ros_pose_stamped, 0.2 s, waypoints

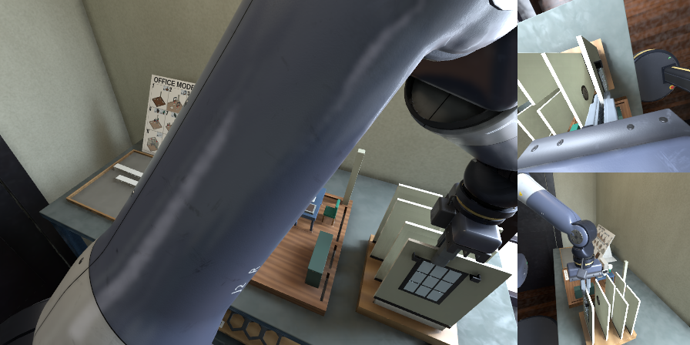R 427 -351 249, 0 0 -100, -100 5 0, 5. Base. Camera 62 -156 660, 71 28 -65, 37 -93 1
pose: {position: {x: 0.4272, y: -0.3510, z: 0.2486}, orientation: {x: 0.689, y: -0.725, z: -0.001, w: 0.001}}
gripper: {position: 0.0053}
base: {forward: 0.0000, left: 0.0000, turn_left: 0.000}

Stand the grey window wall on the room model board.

pose: {position: {x: 0.4263, y: -0.3516, z: 0.2629}, orientation: {x: 0.689, y: -0.725, z: 0.000, w: 0.000}}
gripper: {position: 0.0002}
base: {forward: 0.0000, left: 0.0001, turn_left: 0.000}
